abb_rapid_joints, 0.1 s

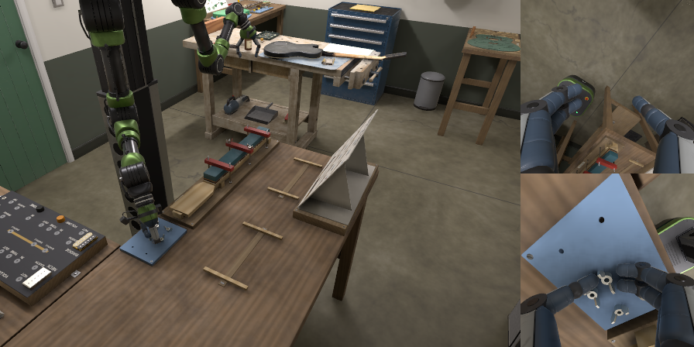R joints 40 -10 97 9 -48 165, 384 -459 874, 0 -1 -100, -87 49 -1, 22, tips 0 -20 129, 12 19 131, -12 19 131. L joints 98 19 110 39 -108 131, 78 701 1147, 0 0 -100, 87 50 0, 71, tips 0 45 145, 12 -43 146, -12 -44 146. Torso joints 782. Base. Camera 1129 -1088 1787, -39 72 -57, 88 48 2
T_ROB_R: MoveAbsJ [40.2,-9.5,97.3,9.3,-48.3,165.2], vmax, fine, tool0;
T_ROB_R: g_MoveTo 21.9;
T_ROB_R: Set_thumb [0.0,-19.7,128.8];
T_ROB_R: Set_index [11.5,19.4,130.6];
T_ROB_R: Set_middle [-11.5,19.2,130.6];
T_ROB_L: MoveAbsJ [98.1,19.2,110.4,38.7,-107.6,131.1], vmax, fine, tool0;
T_ROB_L: g_MoveTo 71.4;
T_ROB_L: Set_thumb [0.0,45.1,145.4];
T_ROB_L: Set_index [11.5,-43.1,146.2];
T_ROB_L: Set_middle [-11.5,-43.8,146.3];
Set_torso [781.8];
Set_base [0.0,0.0,0.0];

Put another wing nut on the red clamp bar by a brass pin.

T_ROB_R: MoveAbsJ [40.2,-9.6,97.5,9.3,-48.7,165.2], vmax, fine, tool0;
T_ROB_R: g_MoveTo 23.5;
T_ROB_R: Set_thumb [0.0,-20.4,129.5];
T_ROB_R: Set_index [11.5,19.6,130.8];
T_ROB_R: Set_middle [-11.5,19.5,130.8];
T_ROB_L: Set_thumb [0.0,45.6,144.9];
T_ROB_L: Set_index [11.5,-43.5,146.2];
T_ROB_L: Set_middle [-11.5,-43.4,146.2];
Set_base [0.0,0.2,0.0];
